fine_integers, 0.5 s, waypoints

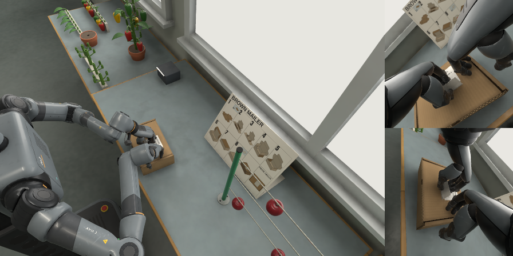R 483 -89 898, -6 -7 -100, 71 70 -9, 48, tips 16 14 124, 26 78 125, 6 79 125, -15 79 121. L 496 8 895, -14 3 -99, -98 13 15, 3, tips 19 -42 118, 25 -58 120, 6 -66 122, -15 -75 121. Base. Camera 321 -651 1895, 34 50 -80, 84 -54 2
48282,-8861,89757,-11923,-28720,1379,4834,1649,1378,12385,2641,7839,12485,560,7885,12466,-1548,7937,12127,49643,767,89501,20028,-22937,-1739,342,1856,-4212,11774,2457,-5759,12032,560,-6648,12198,-1513,-7541,12090,0,0,0

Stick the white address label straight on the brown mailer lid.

48253,-8938,89582,-11908,-28652,1486,4842,1704,1383,12343,2641,8039,12485,560,7978,12484,-1511,7924,12124,46729,869,89501,19959,-22878,-1812,1231,1726,-2954,12252,2466,-5618,12276,560,-5840,12402,-1309,-5549,12066,-1,0,-2
